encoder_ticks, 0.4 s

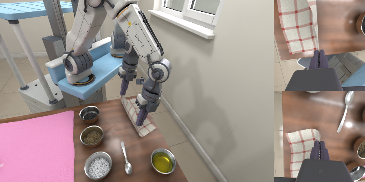R joints 5 26 112 -13 50 45, 643 -260 831, -14 -15 -98, -65 -74 21, 2. L joints -49 21 120 19 39 -7, 485 -126 831, -13 -16 -98, -65 -74 21, 2. Torso joints 581. Camera 759 -596 1276, -30 72 -62, 90 43 7
2110,2343,3320,1905,2617,2556,2,1491,2289,3414,2265,2486,1965,2,581

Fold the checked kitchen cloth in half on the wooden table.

1972,2494,3127,1845,2779,2687,0,1687,2336,3441,2468,2522,1628,0,581
